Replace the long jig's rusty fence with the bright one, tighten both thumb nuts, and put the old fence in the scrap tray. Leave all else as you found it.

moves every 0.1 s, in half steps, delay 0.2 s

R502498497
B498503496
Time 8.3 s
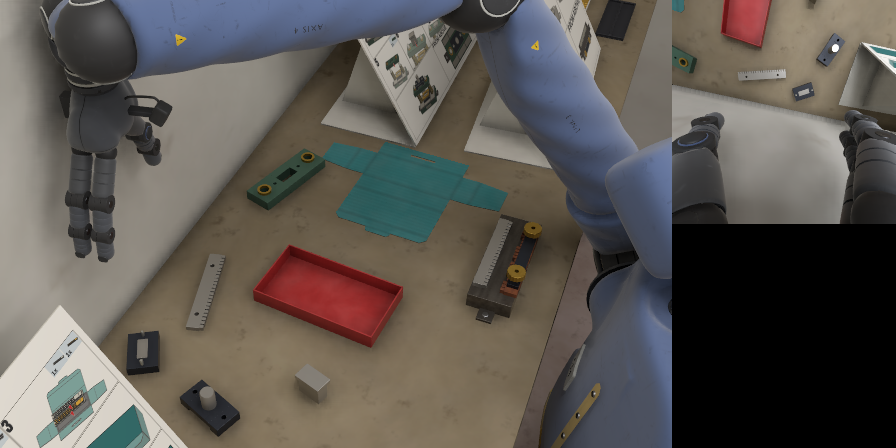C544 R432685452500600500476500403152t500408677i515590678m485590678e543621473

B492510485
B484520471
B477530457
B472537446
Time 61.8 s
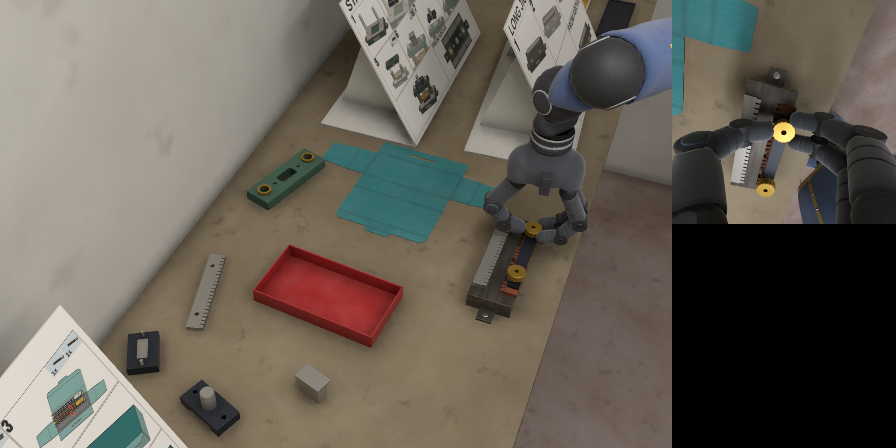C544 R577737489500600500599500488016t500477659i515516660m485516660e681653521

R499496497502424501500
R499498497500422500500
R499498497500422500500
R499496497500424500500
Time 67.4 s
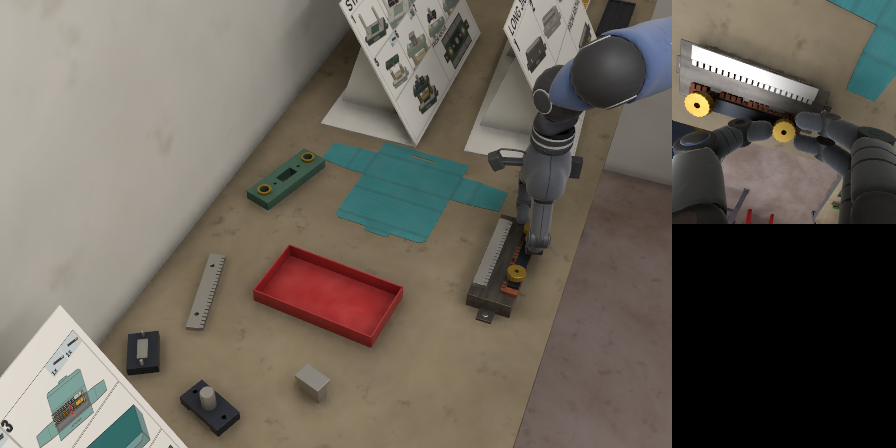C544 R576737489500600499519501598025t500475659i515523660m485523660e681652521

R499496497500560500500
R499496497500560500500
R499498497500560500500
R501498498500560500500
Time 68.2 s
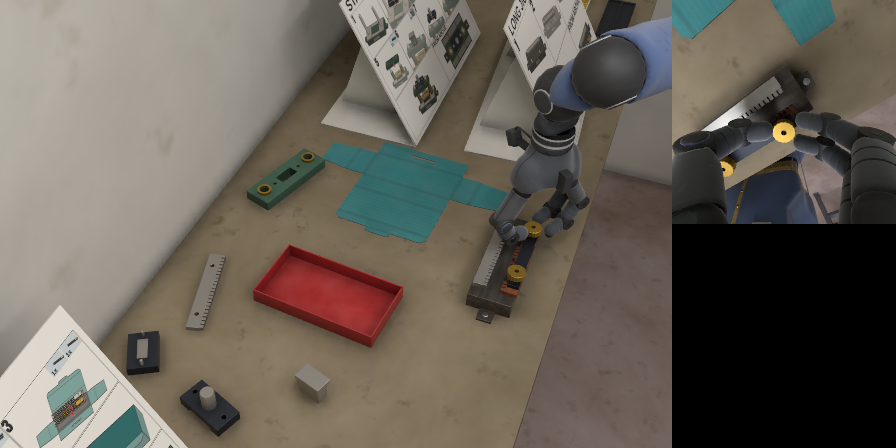C544 R577737489499600500590501543024t500476658i515523660m485523660e681653522

R501496498500560500500
R501496498500560500500
R499498497500560500500
R499498497500558500500
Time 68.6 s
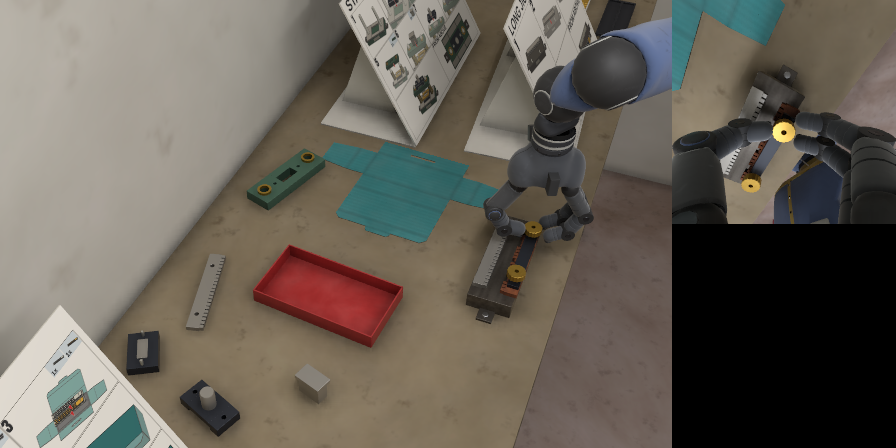C544 R577737489499600500600501497024t500476658i515523660m485523660e681653522

R501498498500558500500
R501498498500560500500
R501498498500560500500
R499496497500560500500
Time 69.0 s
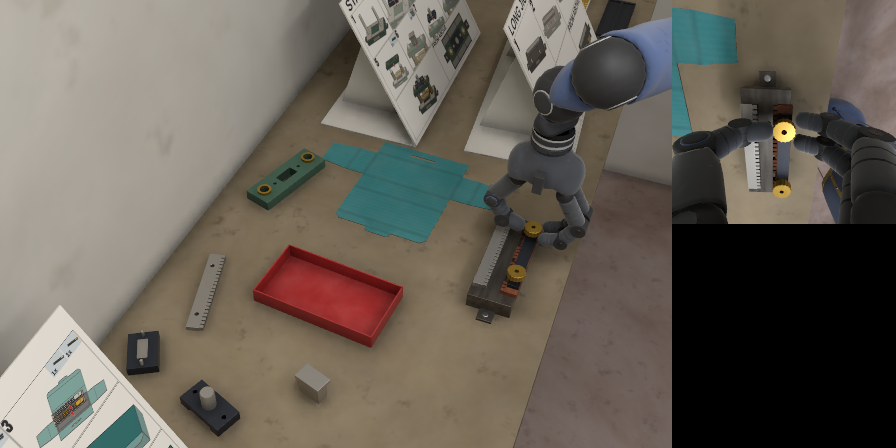C544 R577737489499600500588501453025t500476658i515523660m485523660e681653522

R499496497500560500500
R499498497500560500500
R499498497500560500500
R500498496500560500500
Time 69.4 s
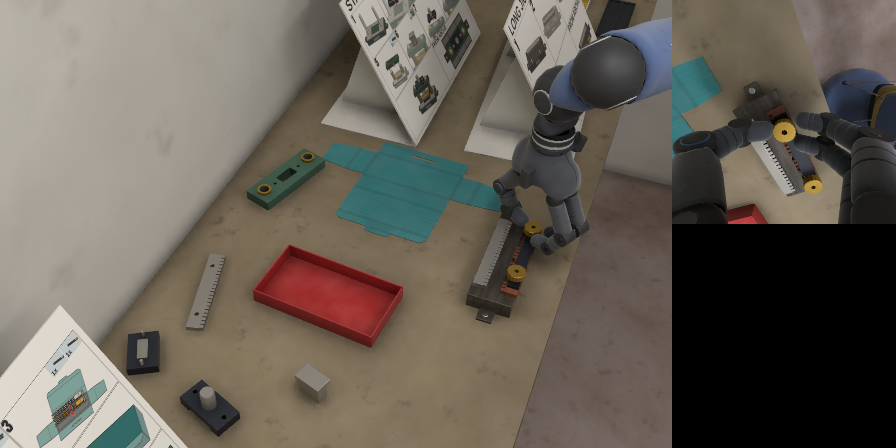C544 R577737489499600500558501418024t500476658i515523660m485523660e681653522

R500496496500558500500
R502496497500550500500
R501498498500526500500t500501500
R499498497
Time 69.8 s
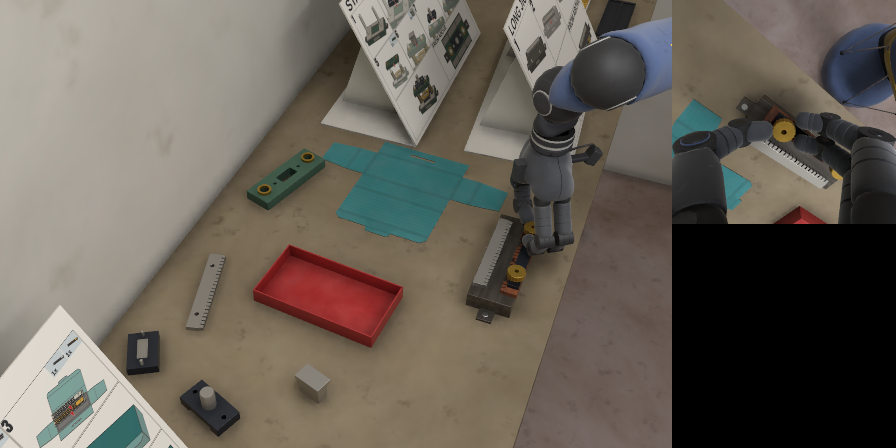C544 R577737488499600500515500401025t500476658i515523660m485523660e681653522

hold
hold
hold
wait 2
Rt500500501i500494499m500495500
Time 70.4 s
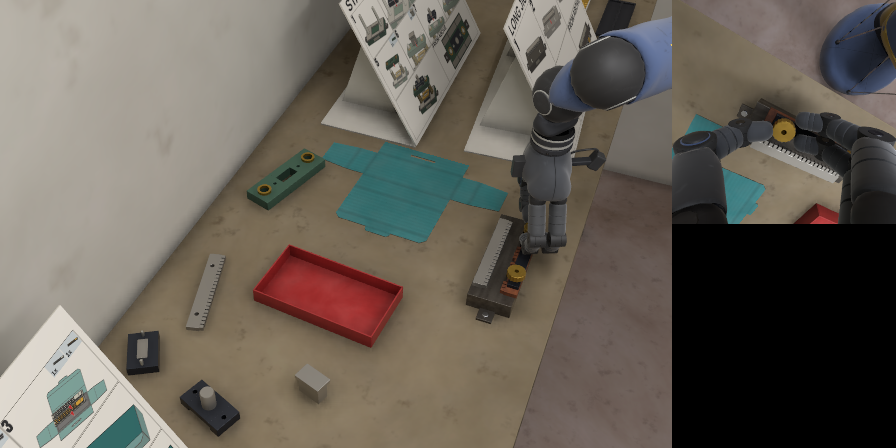C544 R577737488499600500504500400024t500476659i515523660m485523660e681653522

Rt500499500
Rt500499500i500495500m500495500
Rt500500499i500495500m500495500
Rt500501500i500501500m500495500
Ri500501500m500495500
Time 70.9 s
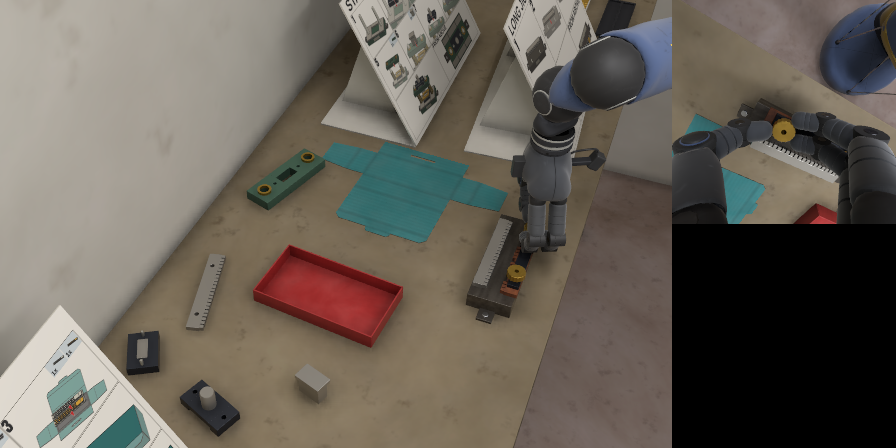C544 R577737488499600500504500400020t500475659i515517660m485518660e681653522

R501498498t500502499i500499499m500500499
Rt500504499i500496499m500499499
Rt500503499i500497499
Ri500497499
Rt500503499m500498499
Ri500497499
hold
Rt500504499i500496499m500496499
hold
Rt500504498
hold
R499498497500488500500
R499498497500458500500
R501498498502432501500
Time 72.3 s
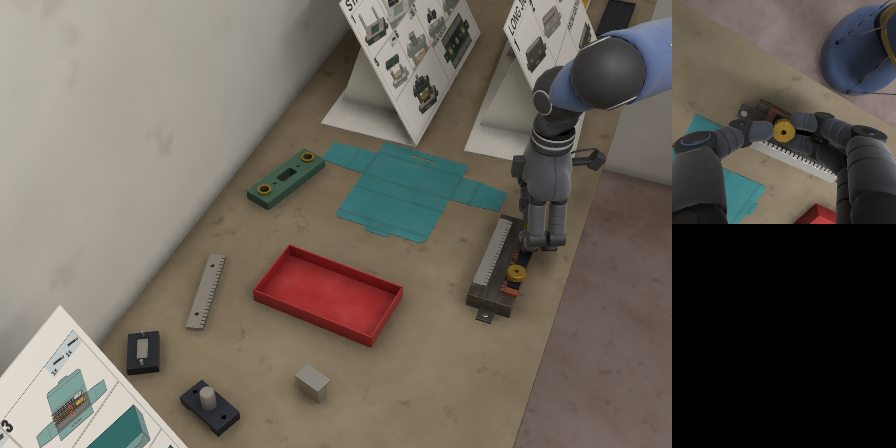C544 R577737488499600500504500400017t500477659i515516660m485516660e681653522

R501498498502424501500t500505498i500495498
R499498497501424498500m500496498
R499498497501422498500
R499496497500422500500
